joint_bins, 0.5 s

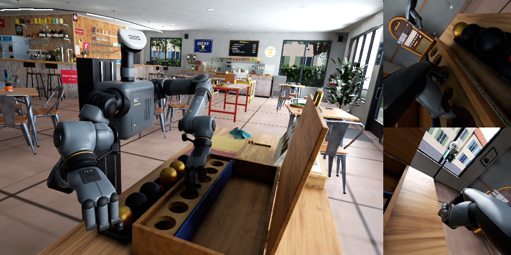R joints -7 37 47 117 31 -82 9, 394 -659 156, 19 -14 -97, 79 -56 24, 0, tips 37 63 103, 25 43 64, 6 40 65, -13 37 60. L joints 104 14 -96 87 96 -29 -6, 480 -273 80, 20 -2 -98, 12 99 0, 61, tips 17 -5 124, 27 -83 125, 6 -83 125, -13 -42 57. Torso joints 553. Base. Camera 658 -1013 495, -26 93 -26, 96 29 6

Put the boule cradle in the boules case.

128 128 128 128 128 128 128 0 128 128 128 128 128 128 128 128 128 128 128 128 125 123 119 125 123 137 132 124 128 128 128 128 128 128 128 128 128 128 128 128 128 128 128 128
